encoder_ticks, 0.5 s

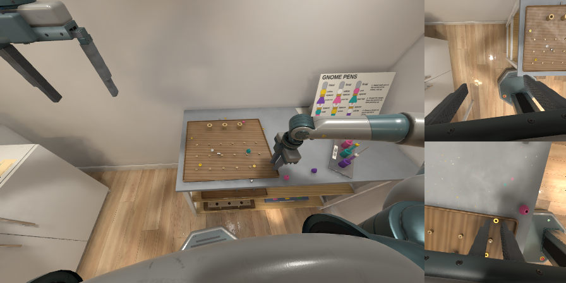R joints 79 73 -104 132 -110 74 -20, 402 -368 854, 0 0 -100, -99 12 0, 25. L joints 113 47 -80 110 -65 109 -111, 504 250 1249, 0 0 -100, 0 -100 0, 128. Torso joints 739. Base. Camera 129 -14 1458, 61 -11 -79, -18 -98 0
2948,2874,859,3551,797,2889,1817,25,3339,2583,1139,3297,1313,3291,780,128,739,0,0,2048

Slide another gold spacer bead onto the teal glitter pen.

2931,2868,854,3544,779,2876,1822,25,3339,2583,1139,3296,1313,3291,780,128,739,0,0,2048
